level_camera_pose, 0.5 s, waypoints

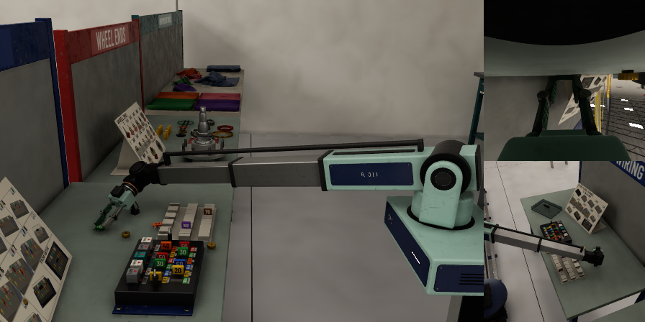R -450 705 1405, -45 50 -74, 86 0 -52, 28. Base. Camera 1578, 1 32 95, 100 -2 0
R387676601455550426586500448028 B500500500

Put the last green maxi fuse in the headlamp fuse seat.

R387669601455550426586500448016
